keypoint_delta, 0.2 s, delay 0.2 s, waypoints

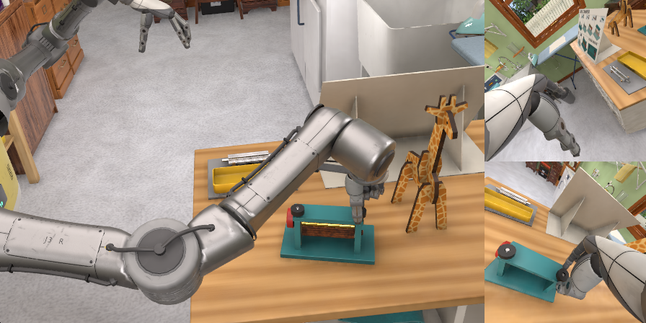R 174 644 777, -1 100 0, 34 0 94, 16, tips 15 27 134, 16 74 135, 7 46 76, -11 45 66. L -256 492 1343, 0 100 0, -98 0 -17, 104, tips 9 10 133, 25 -112 135, 6 -113 135, -11 -113 131. Camera 758, -5 55 83, 100 8 0

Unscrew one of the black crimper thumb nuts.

R500500500498500496501500505t500500500i500500500m500501503r500499503 L500499500500501500500501500
